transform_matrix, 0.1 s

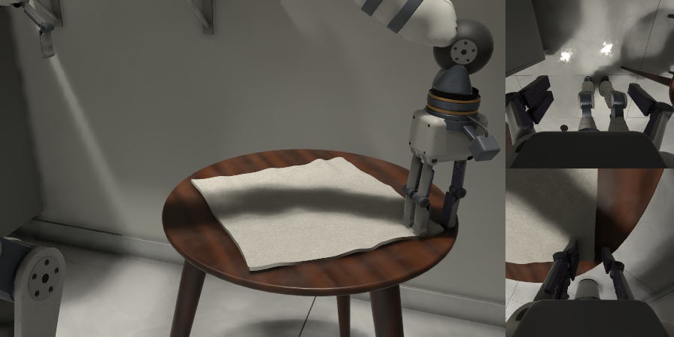R 253 -663 491, -3 4 -100, 60 -80 -5, 40. L 329 66 653, 0 0 -100, 0 -100 0, 120. Camera -475 -666 874, 86 31 -41, 33 -94 -2
right matrix: 0.801 0.598 -0.033 0.253 0.599 -0.800 0.044 -0.663 0.000 -0.055 -0.999 0.491; gripper: 0.040
left matrix: 1.000 -0.001 0.000 0.329 -0.001 -1.000 0.000 0.066 0.000 0.000 -1.000 0.653; gripper: 0.120

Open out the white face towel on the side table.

right matrix: 0.801 0.598 -0.031 0.254 0.599 -0.800 0.039 -0.663 -0.001 -0.050 -0.999 0.491
